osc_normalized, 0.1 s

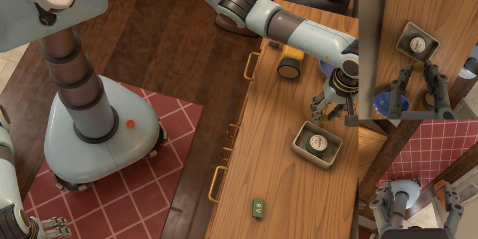R 512 -241 822, -2 0 -100, 0 -100 0, 104. L 574 521 921, 9 -7 -99, -50 -87 2, 27. Camera 787 -3 1847, -37 19 -91, 46 89 0

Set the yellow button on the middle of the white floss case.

[0.000, 0.000, 0.000, 0.000, 0.000, 0.000, -1.00, 0.052, -0.026, -0.057, -0.014, -0.023, 0.002, 0.53]
